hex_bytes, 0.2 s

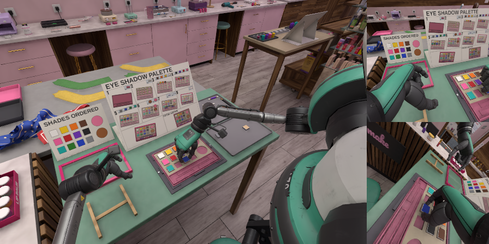R 28 627 495, 0 100 0, -83 0 -55, 11, tips 15 29 125, 15 66 126, 6 44 66, -10 41 59, -21 41 54. L -189 551 391, 46 82 34, 60 0 -80, 45, tips 15 -6 124, 15 -87 126, 6 -44 74, -10 -40 66, -22 -39 59. Base. Camera 658, 2 66 75, 100 -3 0

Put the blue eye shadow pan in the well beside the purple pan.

800800800800800800E177FF7CB80D7F584180D800800800800800800800800800800800800800800800894800800800800800800800800800800800800800800800800800800
